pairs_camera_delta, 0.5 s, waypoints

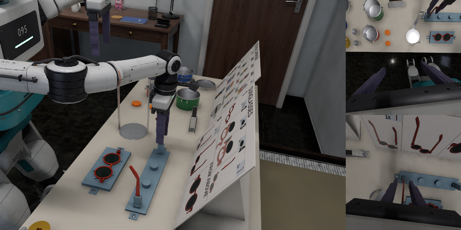R -36 69 978, -8 85 52, -23 50 -84, 40. L -255 -248 1055, -8 85 53, -7 52 -85, 128. Camera 659, 8 -85 -53

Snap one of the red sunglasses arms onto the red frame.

R: position x=+0 y=+0 z=+0 rotation rx=+0.0 ry=+0.1 rz=+0.0 grip=-35 | L: position x=+0 y=+0 z=+0
